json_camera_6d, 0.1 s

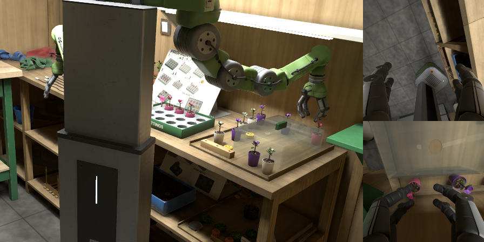R 541 -21 1698, 1 91 41, -67 -30 68, 41, tips 18 -29 147, 18 28 146, -18 28 147, -18 -28 147. L -517 -117 1793, -7 94 33, 93 -5 36, 126, tips 18 74 147, 18 -74 147, -18 -74 147, -18 74 147. Base. Camera 1473, 8 -94 -33
{"right": {"position": [0.541, -0.021, 1.698], "rotation": [-0.744, 0.276, -0.608, -0.668, -0.297, 0.682], "gripper": 0.041, "thumb": [0.018, -0.029, 0.147], "index": [0.018, 0.028, 0.146], "middle": [-0.018, 0.028, 0.147], "ring": [-0.018, -0.028, 0.147]}, "left": {"position": [-0.517, -0.117, 1.793], "rotation": [-0.354, -0.335, 0.873, 0.932, -0.052, 0.358], "gripper": 0.126, "thumb": [0.018, 0.074, 0.147], "index": [0.018, -0.074, 0.147], "middle": [-0.018, -0.074, 0.147], "ring": [-0.018, 0.074, 0.147]}, "base": [0.000, 0.000, 0.000]}

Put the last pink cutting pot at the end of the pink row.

{"right": {"position": [0.568, -0.012, 1.691], "rotation": [-0.744, 0.285, -0.604, -0.668, -0.293, 0.684], "gripper": 0.041, "thumb": [0.018, -0.028, 0.147], "index": [0.018, 0.029, 0.146], "middle": [-0.018, 0.028, 0.147], "ring": [-0.018, -0.028, 0.147]}, "left": {"position": [-0.516, -0.117, 1.793], "rotation": [-0.354, -0.335, 0.873, 0.932, -0.051, 0.358], "gripper": 0.126, "thumb": [0.018, 0.074, 0.147], "index": [0.018, -0.074, 0.147], "middle": [-0.018, -0.074, 0.147], "ring": [-0.018, 0.074, 0.147]}, "base": [0.000, 0.000, 0.000]}
